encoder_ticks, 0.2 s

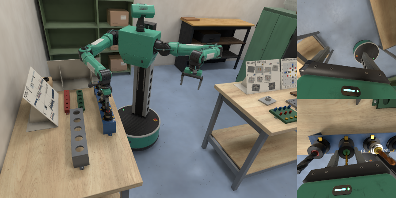R joints 86 4 -86 60 -95 91 -83, 697 40 158, -1 0 -100, -66 -75 0, 49. L joints 8 99 4 108 102 -98 19, 437 549 305, 0 0 -100, 0 -100 0, 110. Torso joints 631. Base. Camera 1658 649 960, -79 -25 -56, -36 93 9
3023,2093,1072,2732,963,3084,1108,49,2144,3174,2088,3279,3212,928,2261,110,631,0,0,2048

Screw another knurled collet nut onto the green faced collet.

3023,2093,1072,2732,962,3085,1132,39,2146,3174,2088,3279,3212,927,2261,110,631,0,0,2048
